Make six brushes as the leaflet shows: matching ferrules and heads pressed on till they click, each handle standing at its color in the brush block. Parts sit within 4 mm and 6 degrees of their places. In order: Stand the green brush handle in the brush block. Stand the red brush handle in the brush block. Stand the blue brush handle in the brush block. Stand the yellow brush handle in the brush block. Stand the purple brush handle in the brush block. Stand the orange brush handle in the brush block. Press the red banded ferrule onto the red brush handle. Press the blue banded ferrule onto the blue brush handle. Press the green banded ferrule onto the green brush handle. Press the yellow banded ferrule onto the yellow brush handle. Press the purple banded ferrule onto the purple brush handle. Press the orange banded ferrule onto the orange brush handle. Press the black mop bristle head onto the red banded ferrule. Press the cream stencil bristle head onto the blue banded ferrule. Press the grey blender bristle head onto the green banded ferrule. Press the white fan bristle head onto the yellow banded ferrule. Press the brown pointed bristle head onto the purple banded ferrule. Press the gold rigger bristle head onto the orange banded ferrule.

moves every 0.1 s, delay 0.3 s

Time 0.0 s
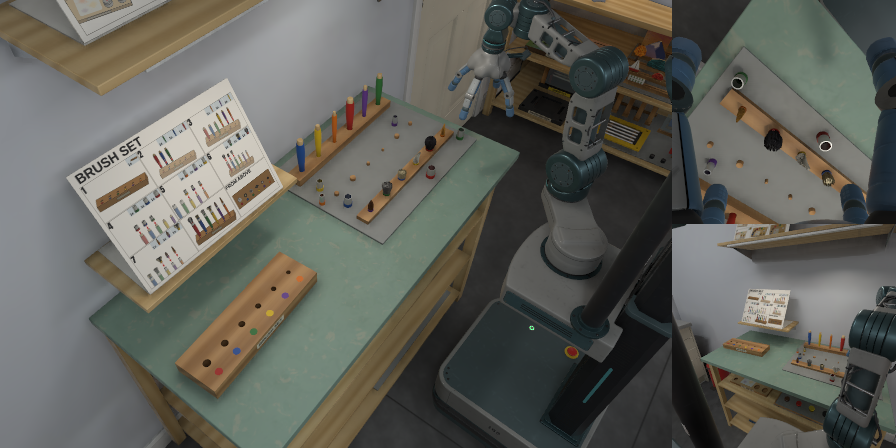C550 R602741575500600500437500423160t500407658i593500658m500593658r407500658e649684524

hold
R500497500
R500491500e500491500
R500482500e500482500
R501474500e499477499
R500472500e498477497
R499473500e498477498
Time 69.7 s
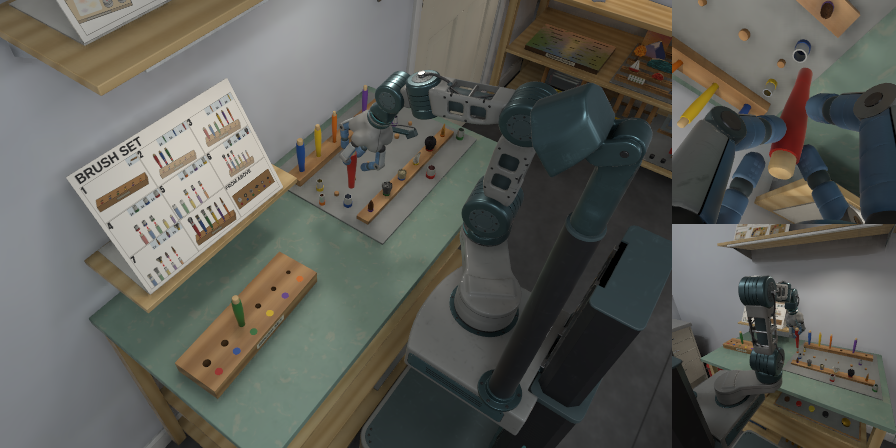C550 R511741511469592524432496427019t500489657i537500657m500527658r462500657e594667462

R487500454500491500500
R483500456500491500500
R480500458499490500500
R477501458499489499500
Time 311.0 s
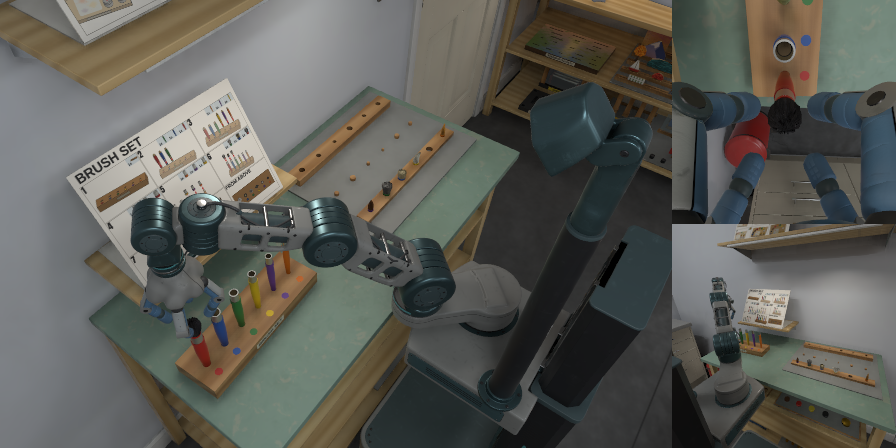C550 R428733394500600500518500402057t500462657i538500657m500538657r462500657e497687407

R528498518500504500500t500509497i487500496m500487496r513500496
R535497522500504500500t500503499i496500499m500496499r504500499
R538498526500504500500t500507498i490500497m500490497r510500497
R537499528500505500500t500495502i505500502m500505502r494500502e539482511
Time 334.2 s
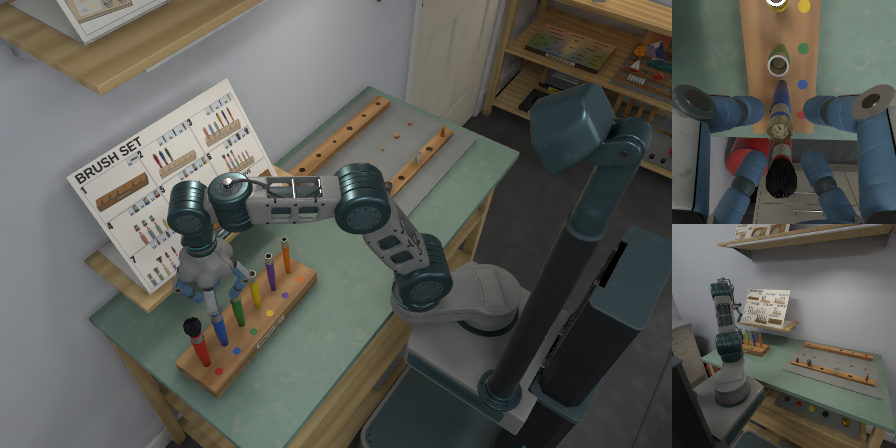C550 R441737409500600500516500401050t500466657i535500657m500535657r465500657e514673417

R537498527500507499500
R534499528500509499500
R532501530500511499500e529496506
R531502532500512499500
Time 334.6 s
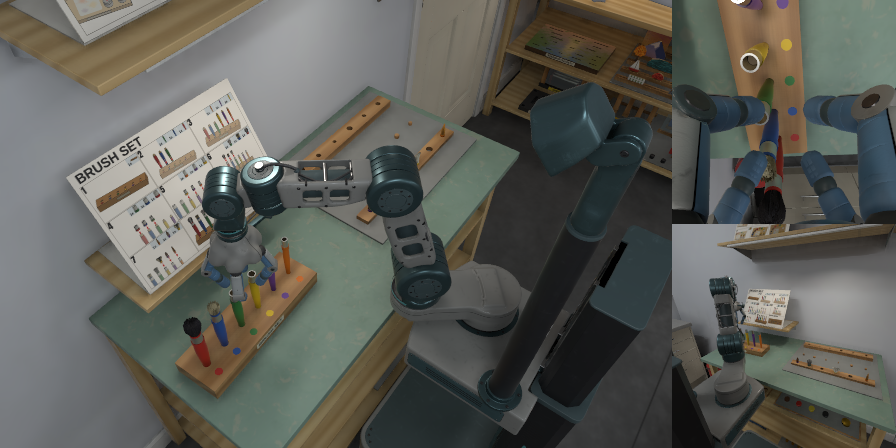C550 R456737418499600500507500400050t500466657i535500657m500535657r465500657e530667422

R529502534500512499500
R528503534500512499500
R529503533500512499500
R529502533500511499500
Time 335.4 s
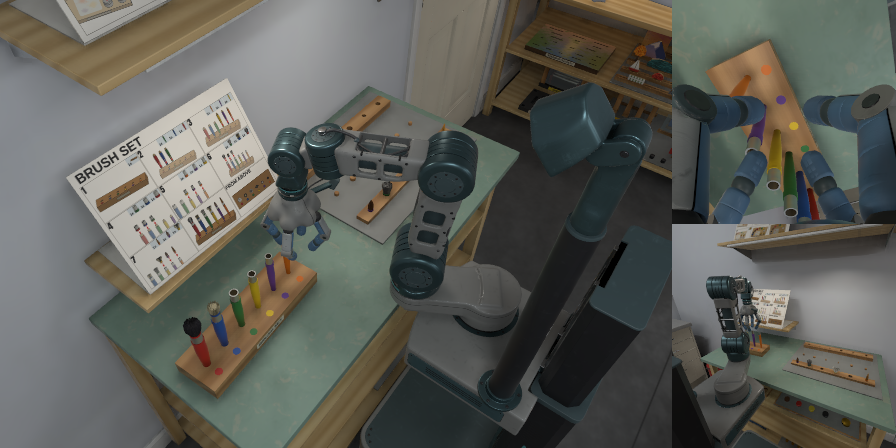C550 R481738446499600500474499403050t500466657i535500657m500535657r465500657e552667427

R529503533500512499500
R528504534500512499500
R527506534500511499500
R524506532501512500500
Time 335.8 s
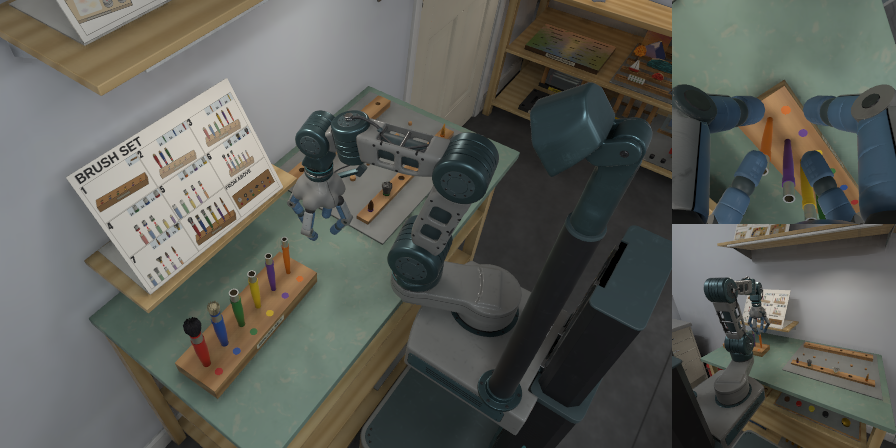C550 R494740460499600500457499410050t500466657i535500657m500535657r465500657e558668427

R521506531501513500500
R519508529500514499500
R517510529500514499500
R516511528501514500500
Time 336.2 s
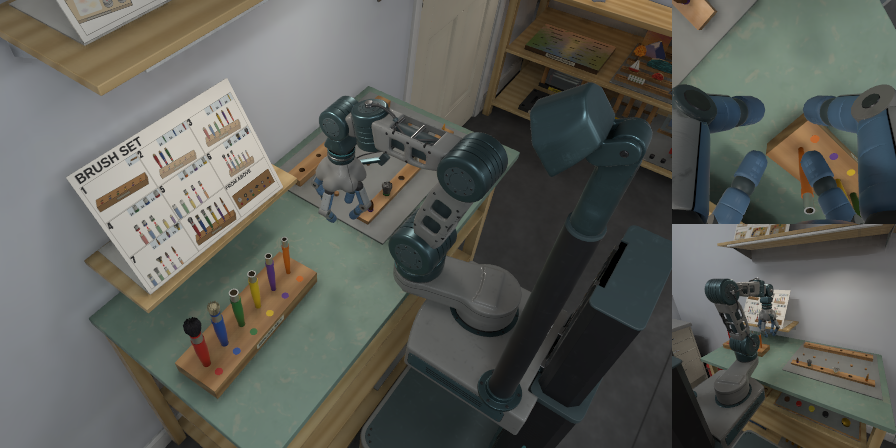C550 R505742475499600500441499419050t500466657i535500657m500535657r465500657e560668429

R516511528501514500500e492497509
R517512528500514500500
R517513528500514500500
R517512528501514500500
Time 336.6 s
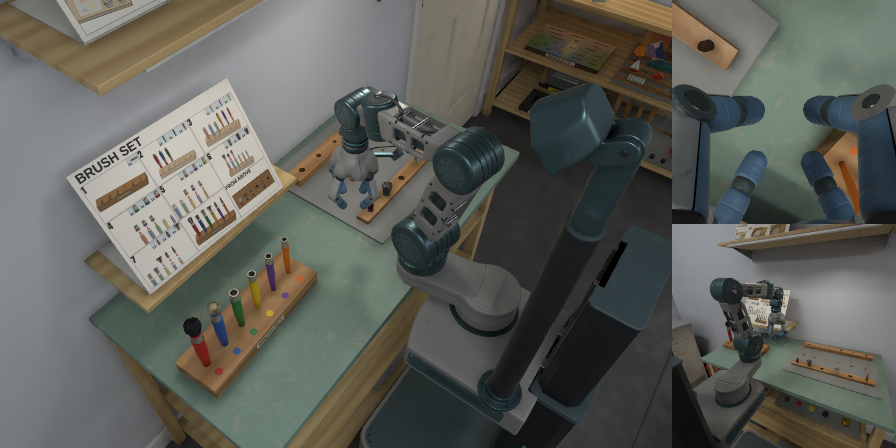C550 R512746487500600500426500433050t500466657i535500657m500535657r465500657e557667434

R516511527501514500500
R516511527501514500500
R517510529500514500500
R517510529500514500500
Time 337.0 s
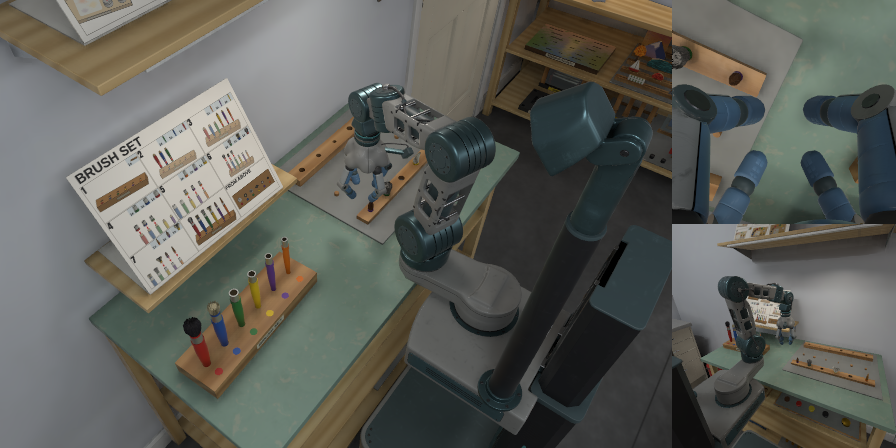C550 R519752499499600500414499450050t500466657i535500657m500535657r465500657e554666441

R517512528501514500500
R517512528501514500500
R517512528501513500500
R515517526500510500500
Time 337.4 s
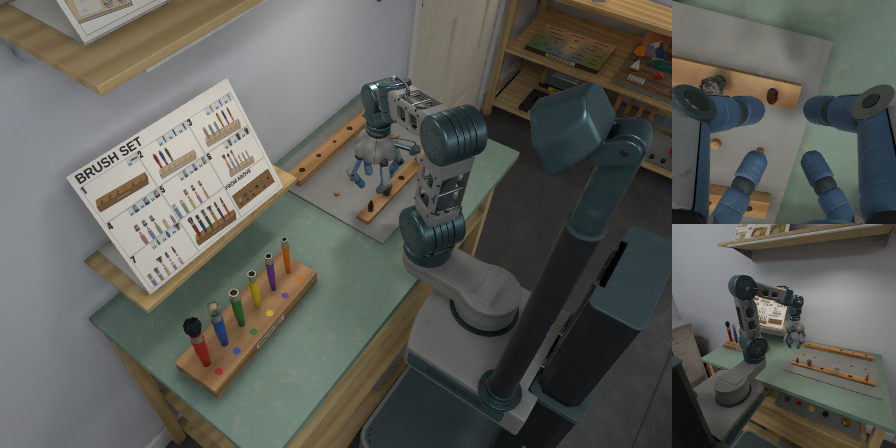C550 R526756511499600499405499469050t500466657i535500657m500535657r465500657e553666451

R513521523500506500500
R510520518
R508516514501501500500
R506510509
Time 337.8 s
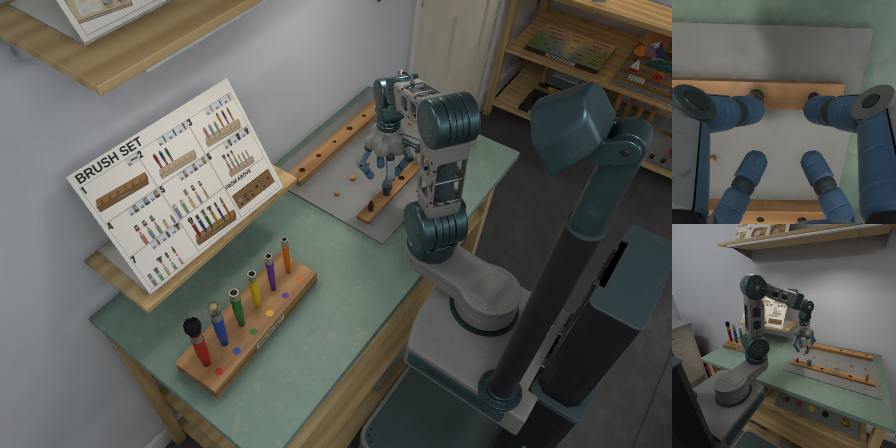C550 R533763523499600499401499485050t500466657i535500657m500535657r465500657e552667463

R504506505
hold
R500501501
hold
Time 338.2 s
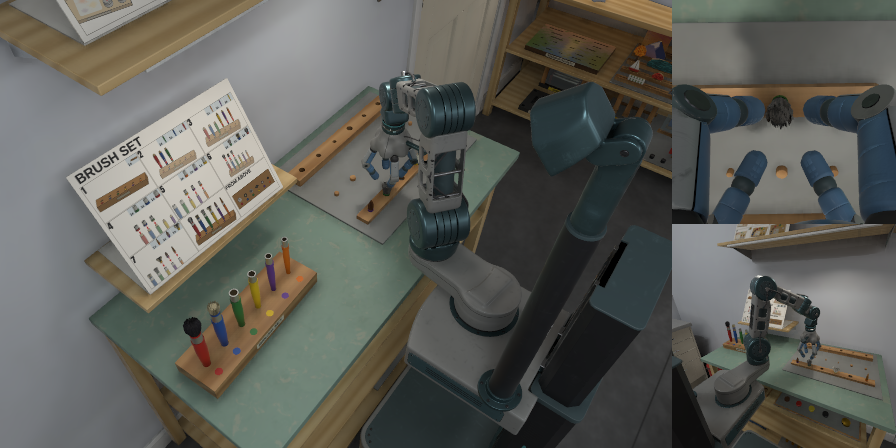C550 R536769528499600500401499487050t500466657i535500657m500535657r465500657e552668468

hold
hold
R500501499
R500504499
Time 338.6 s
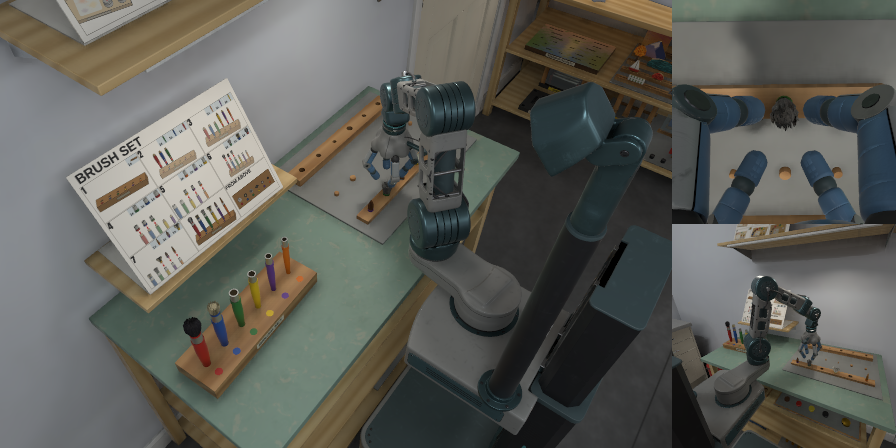C550 R536770529499600500401499487050t500466657i535500657m500535657r465500657e552668469

R500507499
R500511500
R500515500
R501518499
R500518499
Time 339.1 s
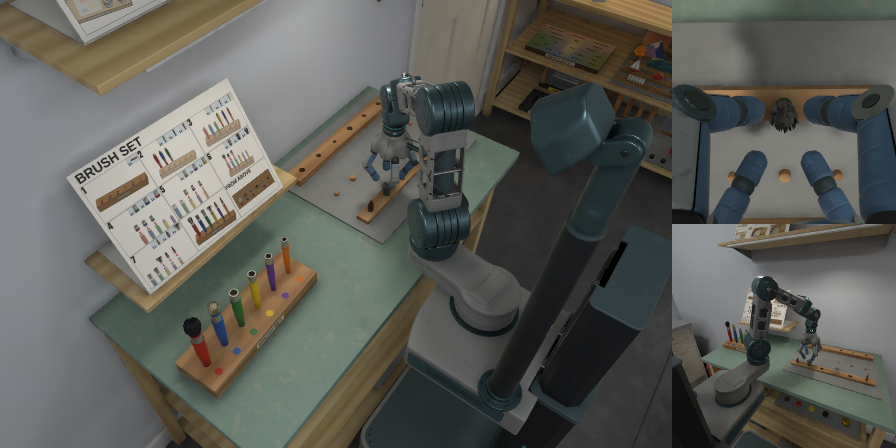C550 R536772529499600500401499487050t500466657i535500657m500535657r465500657e552668470

R500516500
R500513500
R500510500
R500507500
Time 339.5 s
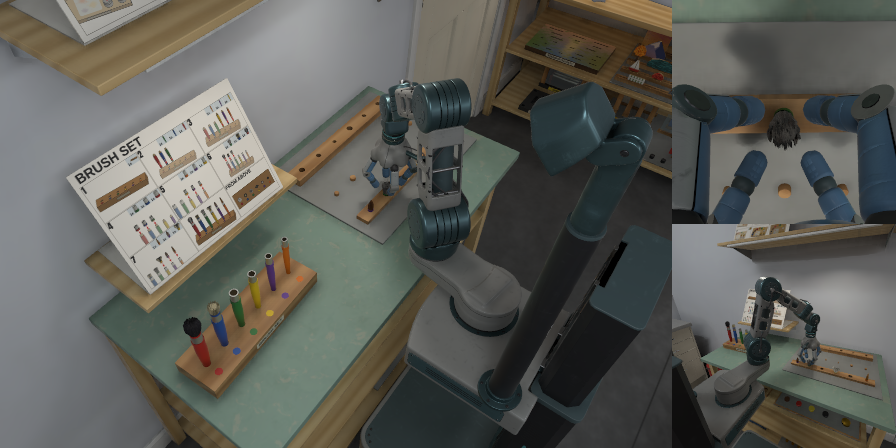C550 R536779528499600500401499487050t500466657i535500657m500535657r465500657e551670474

R500504500
hold
hold
R500500500
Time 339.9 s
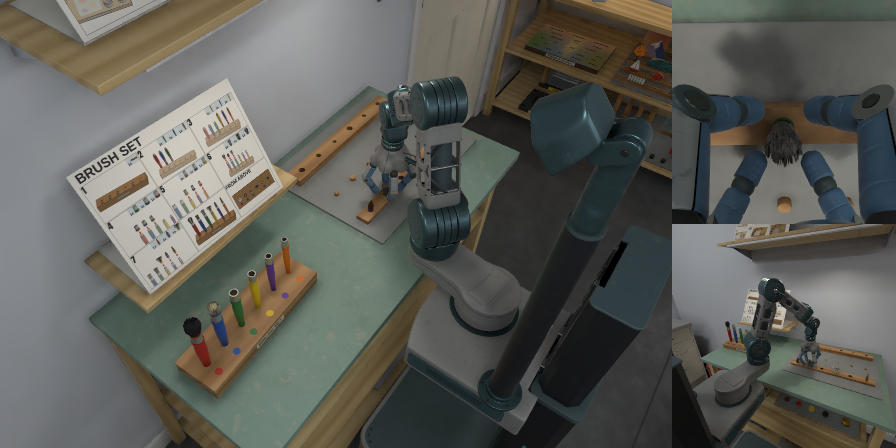C550 R536783528499600500401499487050t500466657i535500657m500535657r465500657e550670476

hold
Rt500505500i495500500m500495500r505500500
Rt500511500i489500500m500489500r511500500
Ri489500500
Rt500511500i489500500m500489500r511500500
Rt500510500i489500500m500489500r511500500
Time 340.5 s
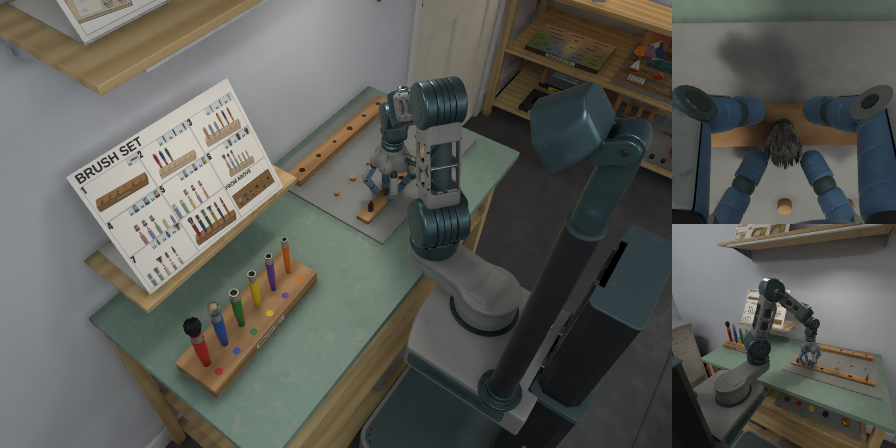C550 R536784528499600500401499487042t500470657i531500657m500531657r469500657e550670476

Rt500502500i496500499m500496499r504500499
Rt500508495i485500492m500485492r515500492
Rt500517489i473500482m500472482r527500482
Rt500522486i467500477m500466477r533500477
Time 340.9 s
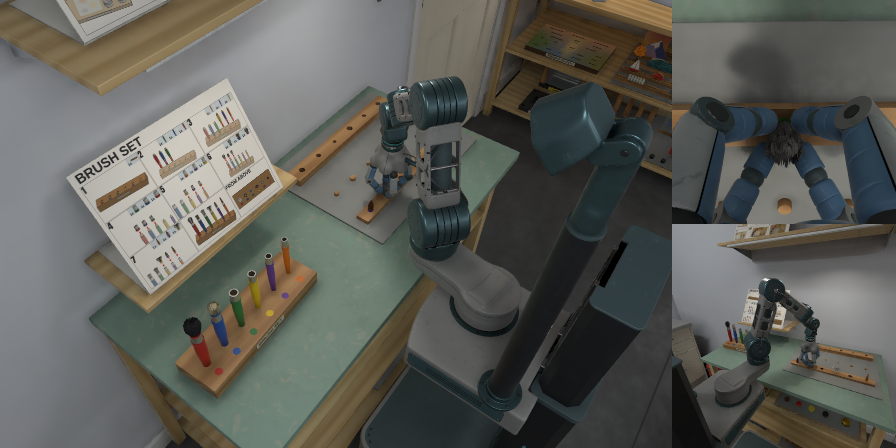C550 R536784528499600500401499487024t500480658i521500658m500522658r478500658e550670476

Rt500520488i469500479m500468478
Rr532500479
Rt500519489
hold
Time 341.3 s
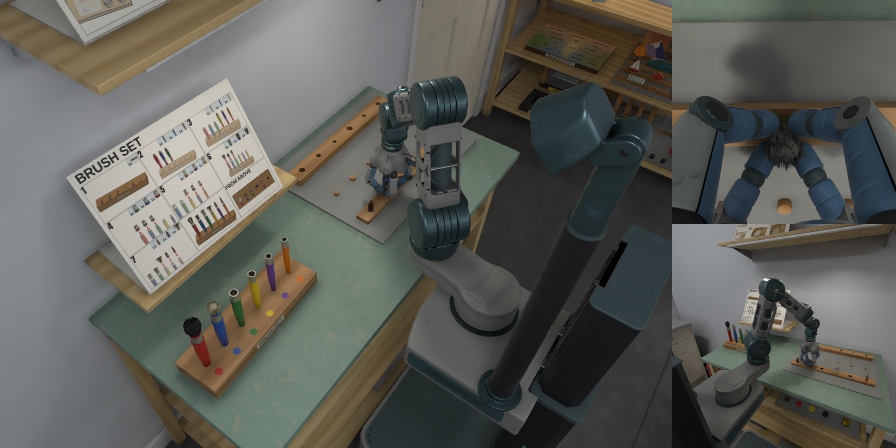C550 R536784528499600500401499487020t500482655i519500656m500520656r480500656e550670476

hold
R501496500
R501491501
R501484500
R501476500
R499468498
R497463496500499500500
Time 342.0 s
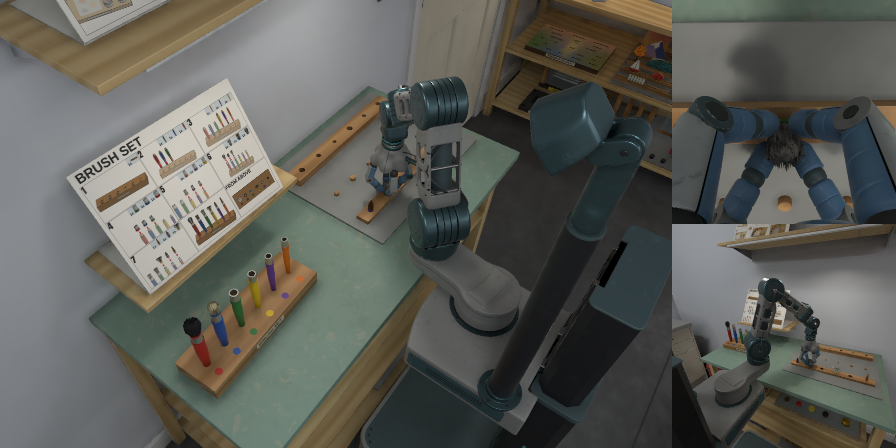C550 R536781529499600500401499487020t500482655i519500656m500520656r480500656e551670474

R495465491500495500500
R493471486500491500500
R490478481499489499500
R487483478499487499500
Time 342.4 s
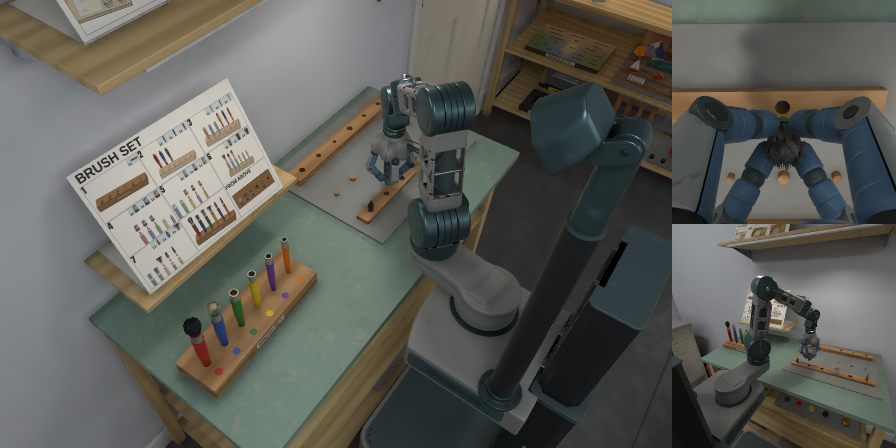C550 R536767527499600501401499486020t500482655i519500656m500520656r480500656e553667464

R485485476499486500500e498499475
R485484475500486500500
R486484475500486500500
R488485476499486500500
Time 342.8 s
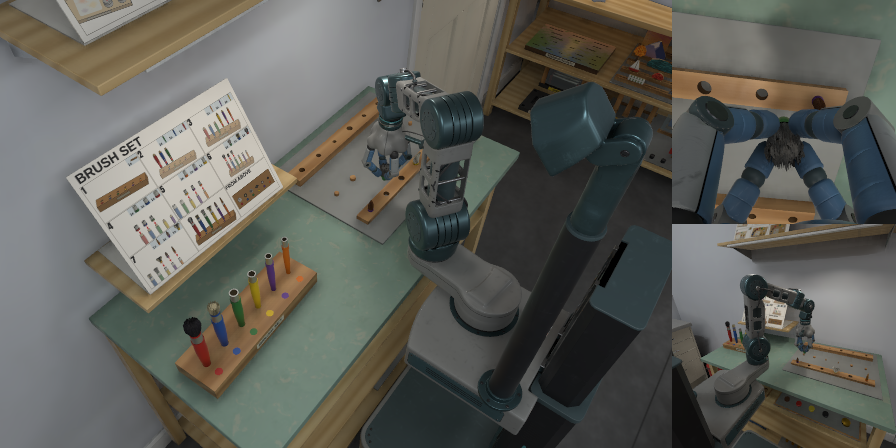C550 R531758519500600500405500469020t500482655i519500656m500520656r480500656e554666454

R487485477499486500500
R486485477500486500500t500518490m499467478
R486485476500485500500
R487485476499486500500
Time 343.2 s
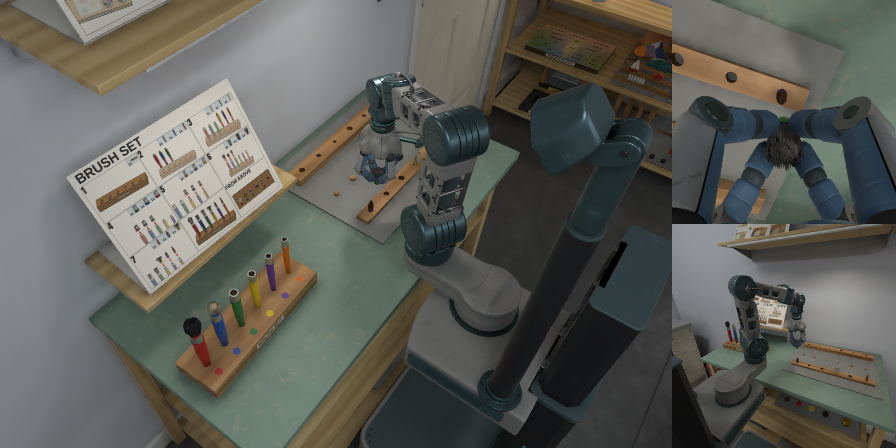C550 R526751508500600500414500450020t500482655i519500656m500520656r480500656e555666444

R486487475499486500500
R485488474499486500500
R482490472500486500500
R479491470500486500500
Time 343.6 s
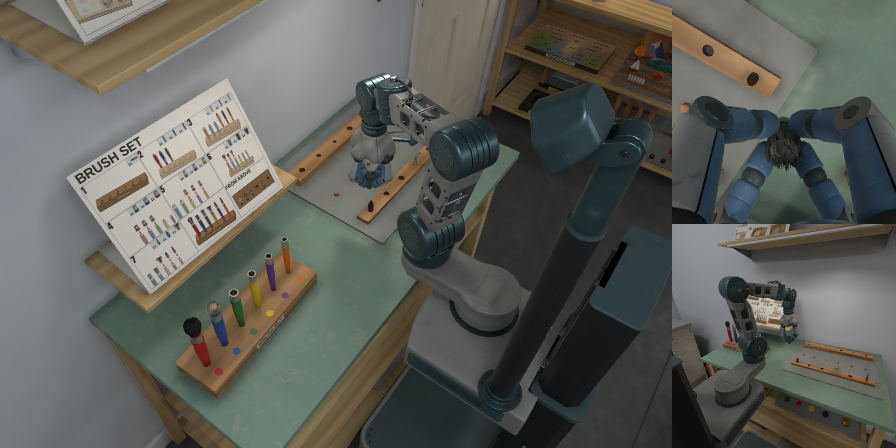C550 R520745498500600500426500433020t500482655i519500656m500520656r480500656e558667436

R475494467499486500500
R472495466499486500500
R471497466500486500500
R471497466500486500500i470501480m499467477r532501478
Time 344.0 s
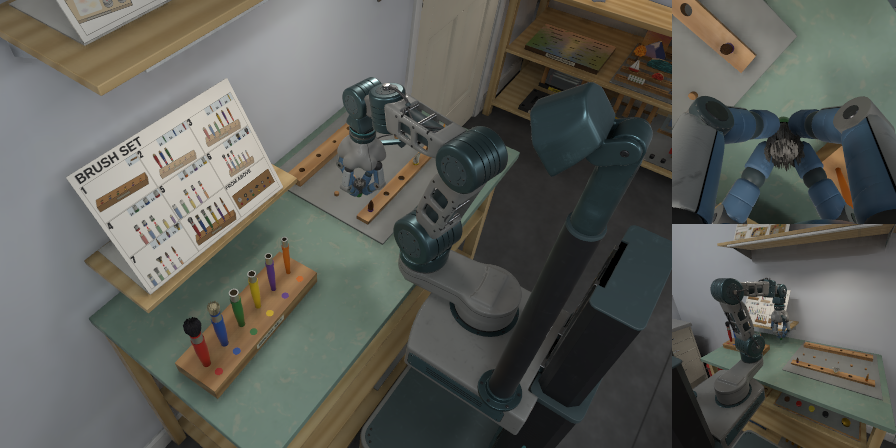C550 R512741485500600501442500419020t500482655i519500656m500520656r480500656e560668431

R471497466499486500500i470501480m499467477r532501478e492498495
R471496466499486500500i470501480m499467477r532501478
R471497466500486500500i470501480m499467477r532501478
R472497466500486501500i470501480m499467477r532501478
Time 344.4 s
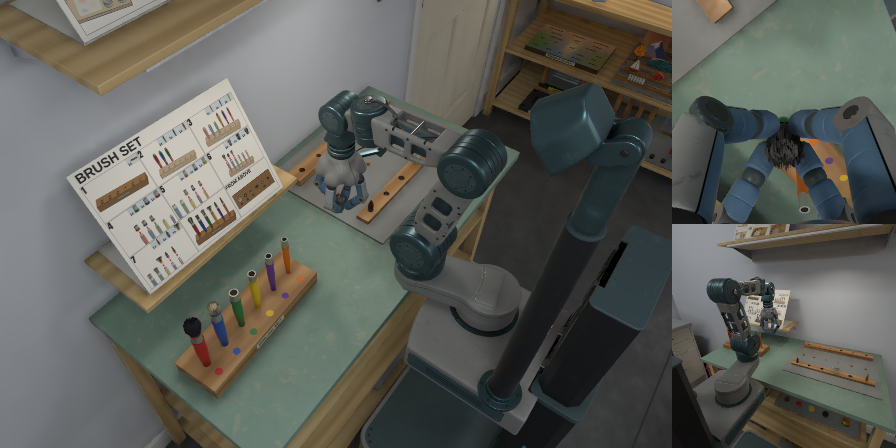C550 R499739470500600501460501408020t500482655i519500656m500520656r480500656e558668430

R472496467499487501500i470501480m498467477r532501478
R472495467499486501500i470501480m498467477r532501478
R472496467500486500500i470501480m498467477r532501478
R471497467500487500500i470501480m498467477r532501478
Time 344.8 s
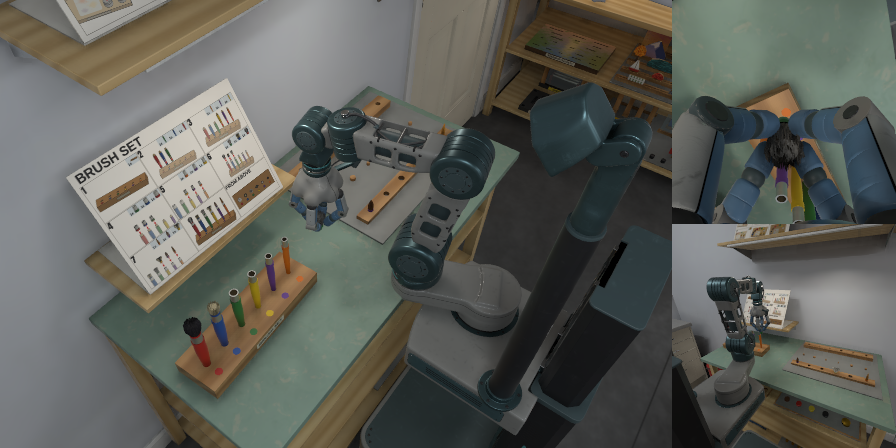C550 R487738455500600501480501402020t500482655i519500656m500520656r480500656e553667429

R469498468500488501500i470501480m498467477r532501478
R467499470499490501500i470501480m498467477r532501478
R466499472499492501500t500517491i470501481m498467478r532501478
R465499473500494500500i471501481m498467478r532501478
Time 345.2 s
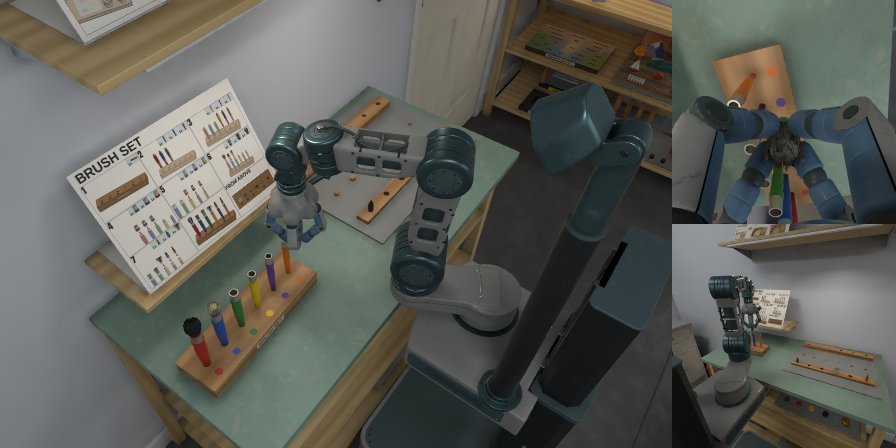C550 R475736441500600501500501400020t500482655i519500656m500520656r480500656e544666428

R464499473500495501500i471501481m498467478r532501478
R464499473500495501500i470501481m498467478r533501478
R468500476500495501500i470501481m498467477r533501478
R473503480500495501500i471501481m498467477r533501478
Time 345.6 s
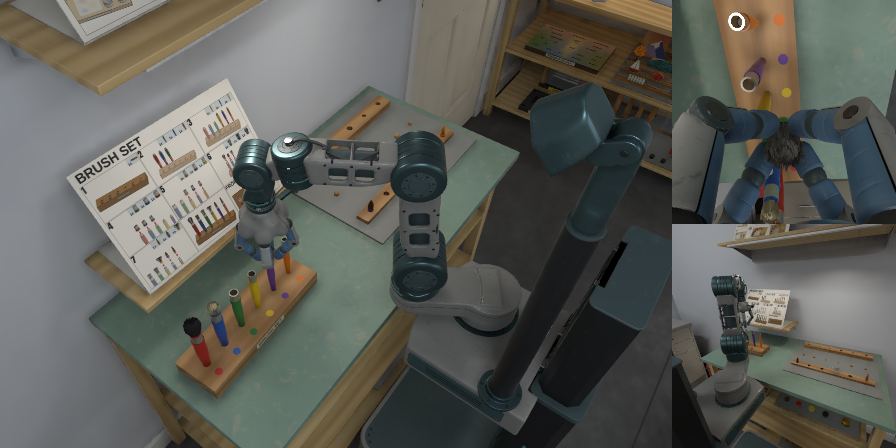C550 R460735429501600500511500401020t500482655i519500656m500520656r480500656e530668425

R481510488i471501481m498467478r533501478
R489515495i471501481m498467478r533501478
R495513500i471501481m498467477r533501478
R498508501i471501481m498467477r533501478
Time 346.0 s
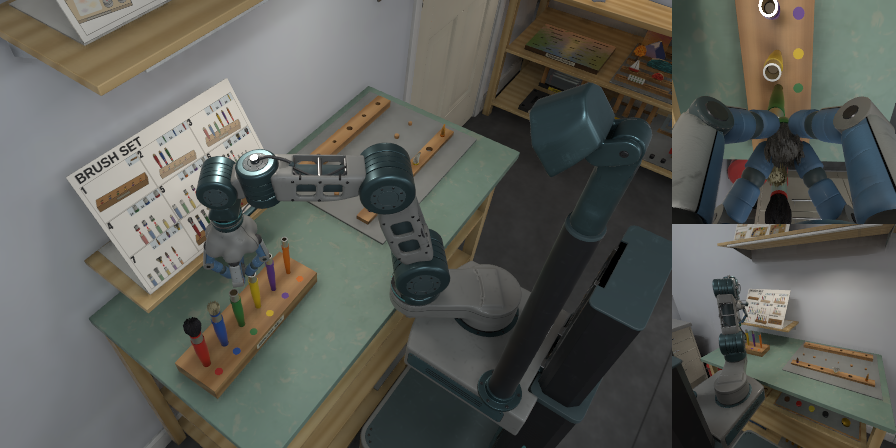C550 R447736419500600501518501402019t500482655i519500656m500520656r480500656e519671422

R499504501i471501481m498467477r533501478
Ri471501481m498467477r533501478
Ri471501481m498467477r533501478
Ri471501481m498467477r533501478
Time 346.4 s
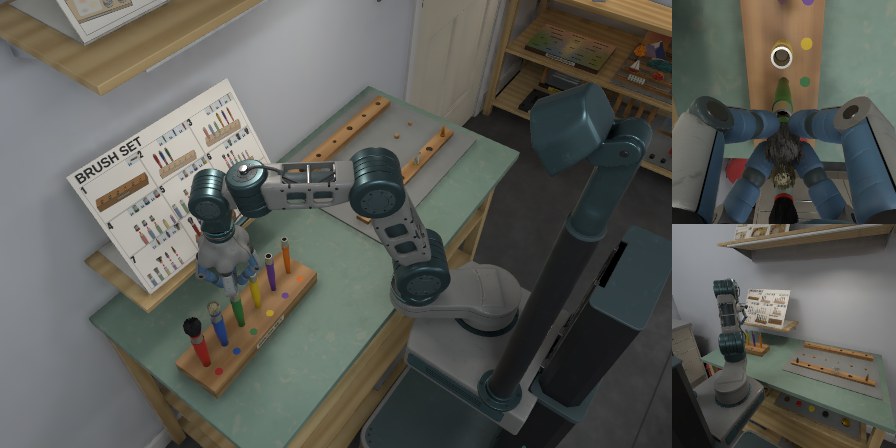C550 R445741418500600500518501402019t500482655i519500656m500520656r480500656e517672422

Ri471501481m498467477r533501478
Ri471501481m498467477r533501478
Ri471501481m498467477r533501478
Ri471501481m498467477r533501478
Ri471501481m498467477r533501477
Ri471501481m497467477r533501477
R500500500i471501481m497467477r533501477
R500502500i471501481m497467477r533501477
R500504500i471501481m497467477r533501477
R500503500i471501481m497467477r533501477
R500502500i471501481m497467477r533501477
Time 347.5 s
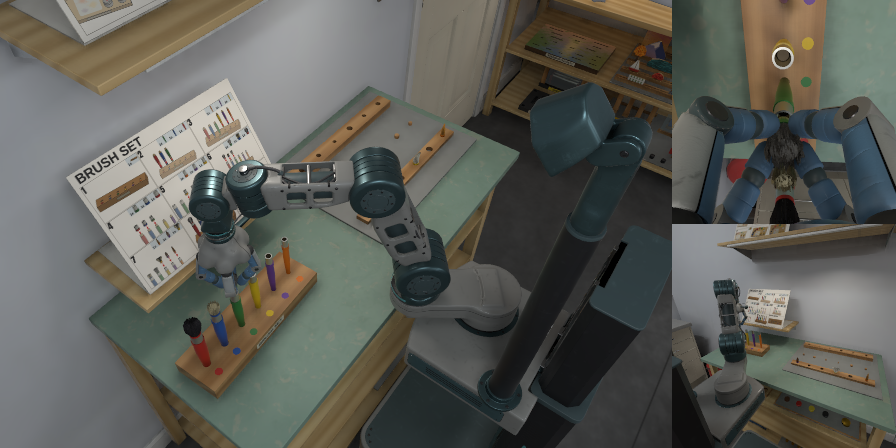C550 R445742419499600500518501402019t500482655i519500656m500520656r480500656e517672422

Ri471501481m497466476r533501477
R500502500i471501481m497466476r533501477e499500497
R500502500t499516491i471501481m497466476r533501477
R500503500t499516491i471502481m497466476r533501477
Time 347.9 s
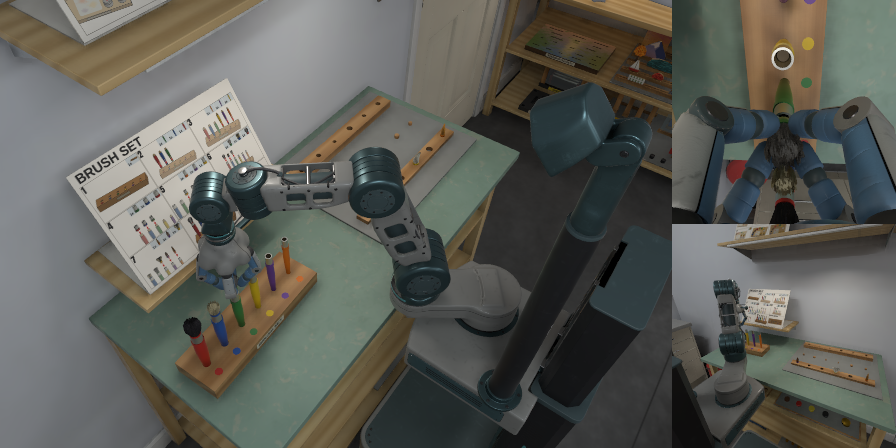C550 R445743418500600500518501402019t500482655i519500656m500520656r480500656e517672422

R500503500i471502481m497466476r533501477
R500503501i471502482m497466477r533501477
R500502500t499516492i471502482m497466477r533501477
R500502500t499516492i471502482m497466477r533501477
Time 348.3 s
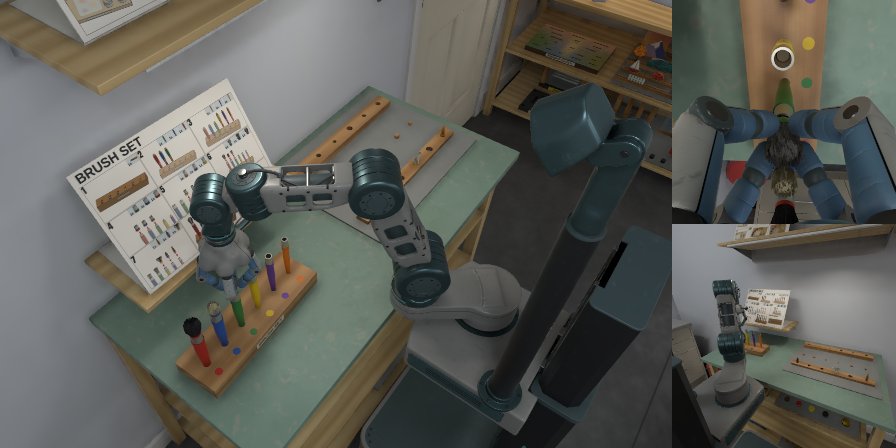C550 R445744418499600500518500402019t500482655i519500656m500520656r480500656e517672421

R500502500t499516492i471502482m497466477r533501477
Rt499516492i471502482m497466477r533501477
Rt499516492i471502482m497466477r533501477
Ri471502481m497466476r534501476
Ri471502481m497466476r534501476
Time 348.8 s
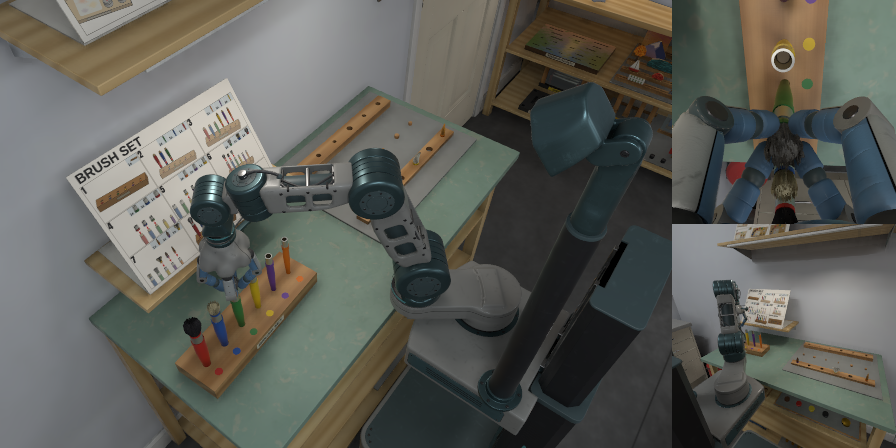C550 R445745419499600500518500402019t500481655i519500656m500520656r480500656e517672421

R500502500i471502481m497466476r534501476
R500504500i471502481m497466476r534501476
R500505500i471502481m497466476r534501476
R500506500t499516492i471502482m497467477r534501477
R500507500t499516492i471502482m497467477r533501477
R500507500t499516492i472502482m497467477r533501477
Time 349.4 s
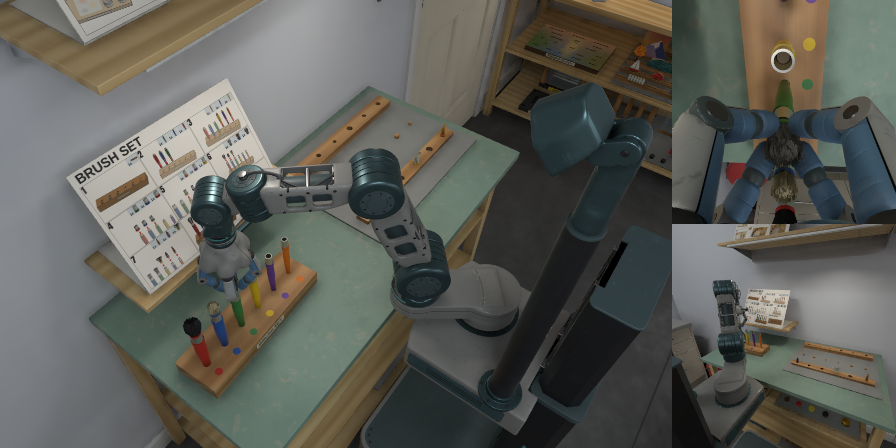C550 R445745418499600500518501402019t500481655i518500656m500520656r480500656e517672421

R500507500t499516492i472502482m497467477r534501477
R500507500t499516492i472501482m497467477r534501477
R500507500t499516492i472501482m497467477r534501477
R500508501t499516492i472501482m497467477r533501477
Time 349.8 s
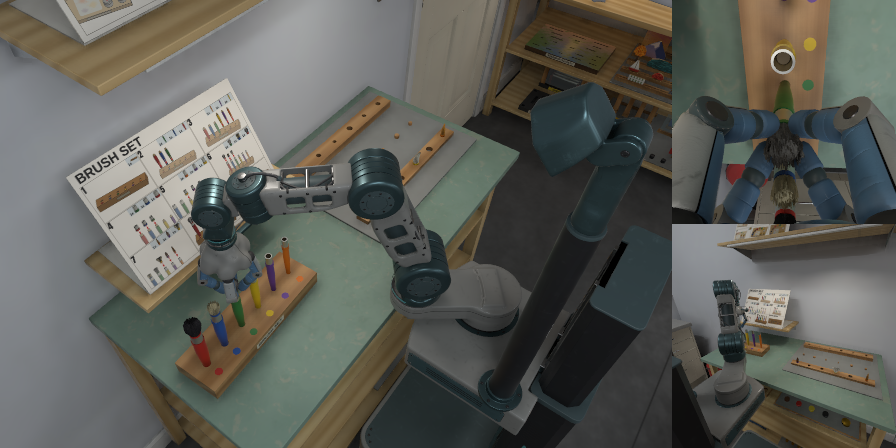C550 R445747418499600500518501402019t500481655i518500656m500520656r480500656e517672421

Rt499516492i472501482m497467477r533501477
Rt500519489i470500480m500469480r531500479
hold
hold
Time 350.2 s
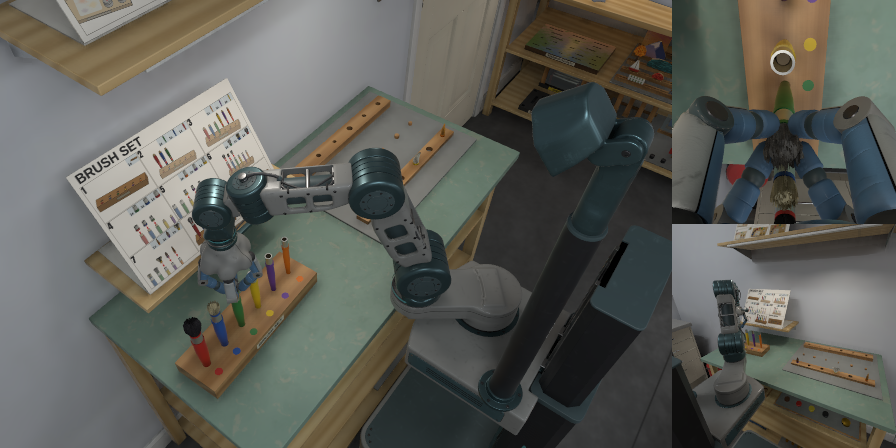C550 R445747419499600500518501402019t500481655i518500655m500520655r480500656e517672421

R499505500
R499503500
R499501500
R500499500
R500498500
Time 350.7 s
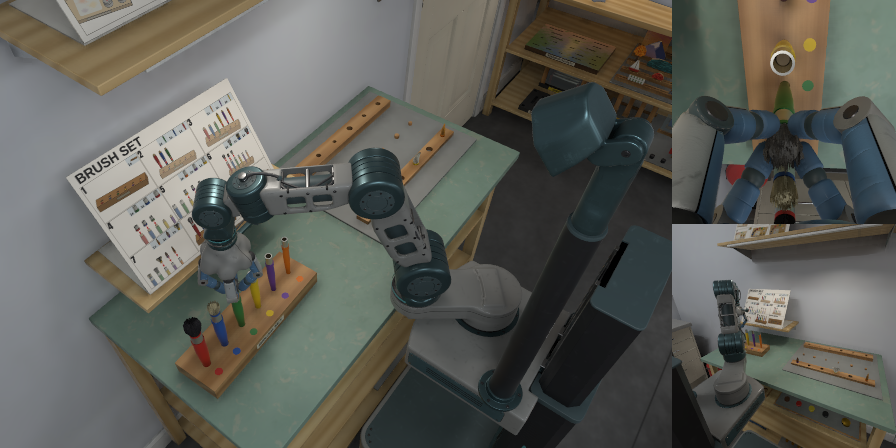C550 R445747419499600500518500402019t500482655i518500655m500520656r480500656e517672421

R500497500
R501497500
hold
hold
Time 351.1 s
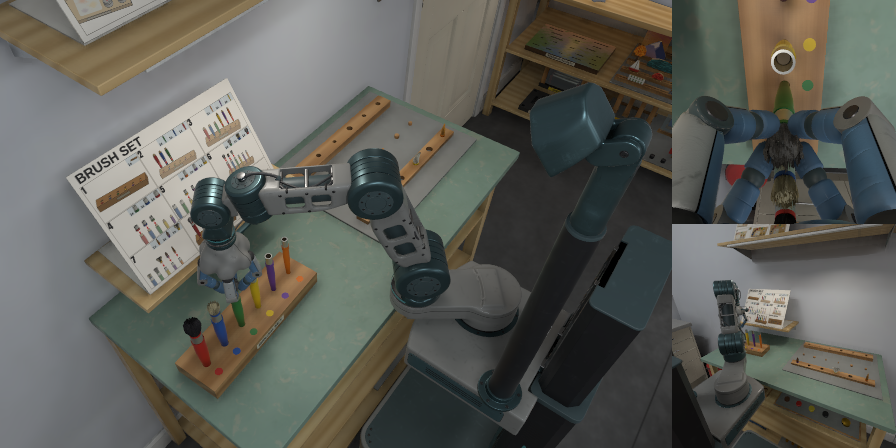C550 R445746419500600500518500402019t500482655i518500655m500520656r480500656e517672421

hold
R500501500
R500502500
R500502500
R500502500
hold
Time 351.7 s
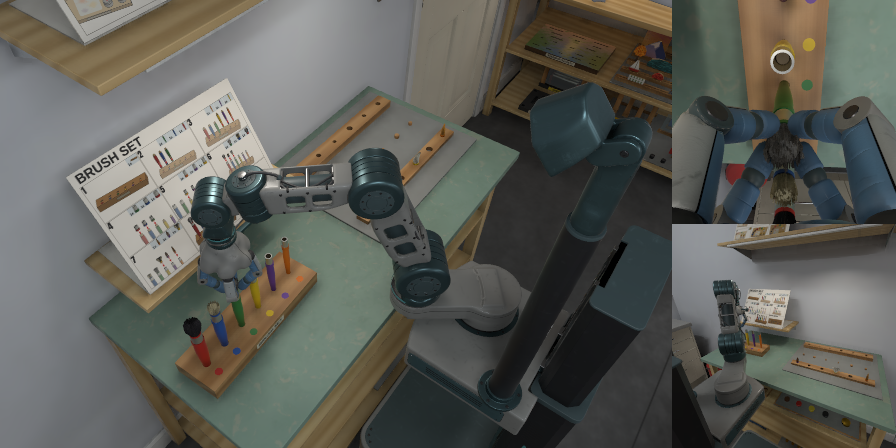C550 R445746419500600500518500402019t500482655i518500655m500520656r480500656e517672421

hold
Rt500514492i477500486m500475485r525500485
Rt500505498i492500496m500491496r509500496
Rt500499500i501500500m500501500r499500500
Rt500497500i503500500m500503500r497500500
Rt500495500i505500500m500505500r495500500
Rt500487501i514500501m500512500r488500500
Rt500487502m500511501r488500501
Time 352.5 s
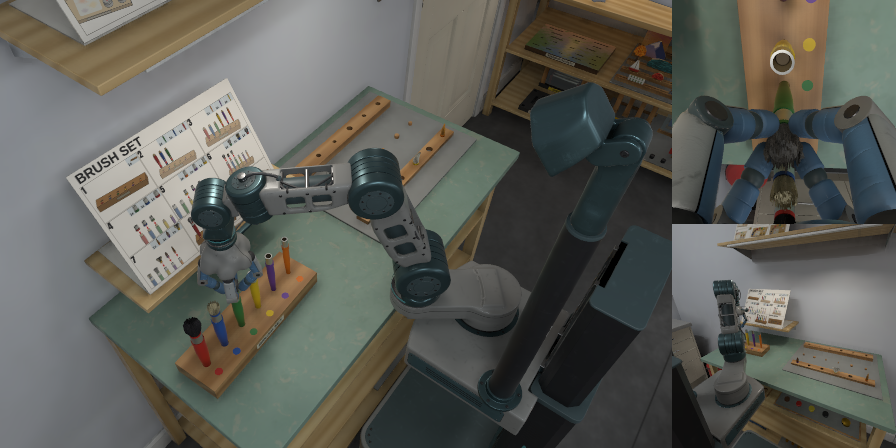C550 R445747418499600500518500402023t500480655i520500656m500522656r478500656e517672421

Rr492500501
Ri504500501
Ri502500501
hold
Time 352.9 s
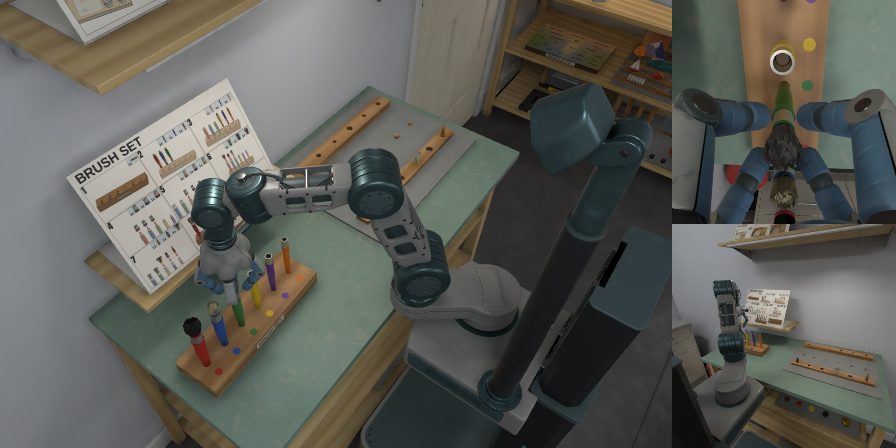C550 R445747418499600500518500402046t500468657i532500657m500532657r467500657e517672421

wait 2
R500498500
R500495501
R500491501
R501488500
R500484499
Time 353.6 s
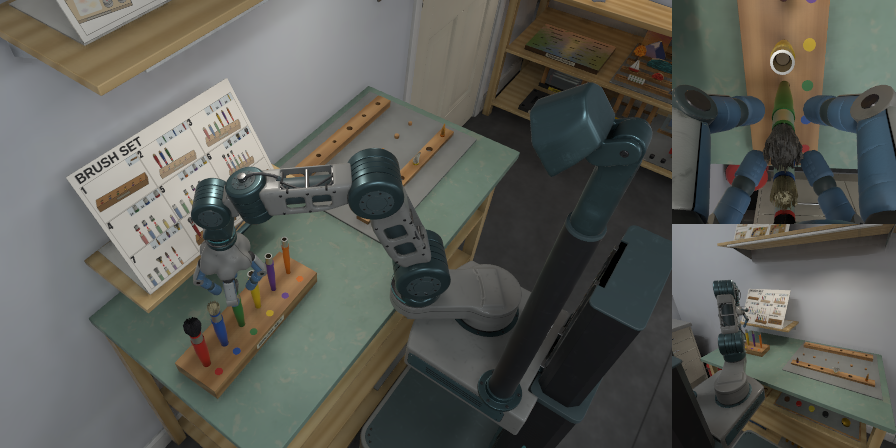C550 R445746418499600500518501402049t500466657i535500658m500534657r466500657e517672421

R500482500
R499484500
R499488500
R500492500
